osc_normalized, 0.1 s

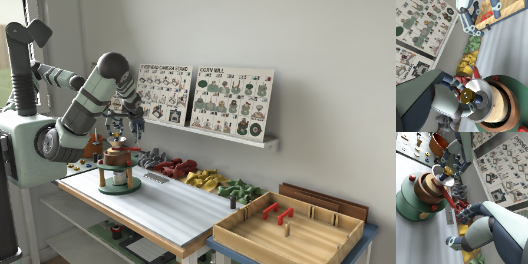R 432 -98 283, 0 0 -100, 74 67 0, 39, tips 13 13 105, 20 65 106, 5 65 105, -8 34 55. L 448 78 273, 0 0 -100, -82 57 0, 18, tips 13 -18 104, 13 -60 106, 5 -37 62, -8 -34 56. Base. Camera -375 -1211 657, 70 66 -25, 68 -73 -1

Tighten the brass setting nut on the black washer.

[0.000, 0.000, 0.000, 0.000, 0.000, 0.000, 0.03, 0.000, 0.000, 0.000, 0.000, 0.000, 0.000, 0.000, 0.000, 0.000, 0.000, 0.000, 0.000, 0.000, 0.000, 0.000, 0.000, 0.000, 0.000, 1.00, 0.000, -0.012, 0.000, 0.007, 0.007, -0.005, 0.000, 0.000, 0.000, 0.000, 0.000, 0.000, 0.000, 0.000, 0.000]
